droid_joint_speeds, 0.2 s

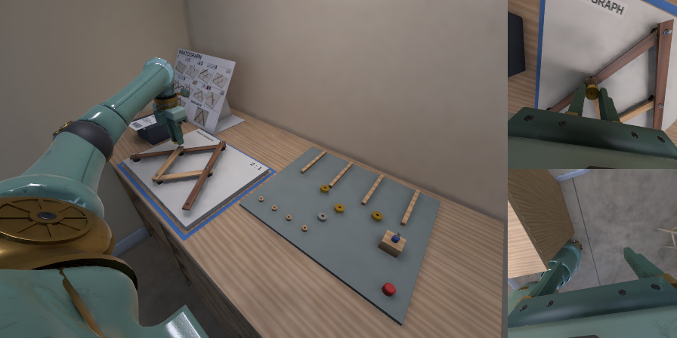R joints 169 83 -133 107 164 -147 83, 380 -469 1098, 0 0 -100, 0 -100 0, 110. L joints 57 72 -24 57 113 -129 27, 430 678 932, 0 -1 -100, 9 -100 1, 25. Torso joints 264. Base. Camera 159 59 1309, 56 53 -63, 69 -73 0

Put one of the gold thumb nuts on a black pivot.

[0.01, 0.00, 0.00, 0.01, 0.01, -0.01, 0.01, 0.00, -0.12, 0.01, 0.02, 0.02, -0.04, 0.14, -0.08, 1.00, 0.000, 0.000, 0.000, 0.00]
